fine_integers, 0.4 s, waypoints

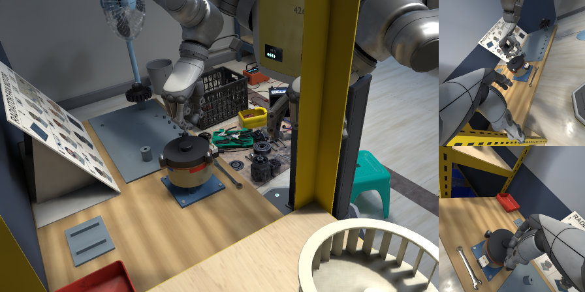R 500 18 144, 0 0 -100, 97 23 0, 0, tips 18 40 122, 20 60 124, 7 47 73, -11 45 65. L 411 268 187, -1 0 -100, -61 79 0, 104, tips 9 10 133, 26 -112 134, 7 -112 135, -11 -43 71. Base. Camera 901 583 553, -53 -63 -56, -72 69 -8
50003,1758,14397,-19453,-24648,75,0,1798,4027,12207,1969,5967,12405,711,4702,7253,-1081,4467,6488,41122,26834,18724,10185,-29672,-44,10370,876,1011,13281,2612,-11198,13450,682,-11238,13507,-1058,-4330,7122,0,0,0

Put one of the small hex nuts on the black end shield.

50912,5325,14368,-19552,-24602,-34,26,1780,4377,12075,1973,5628,12236,710,4755,7212,-1084,4477,6451,41124,26800,18729,10183,-29672,-33,10311,840,1028,13343,2609,-11215,13445,720,-11318,13545,-1056,-4330,7131,4,18,0
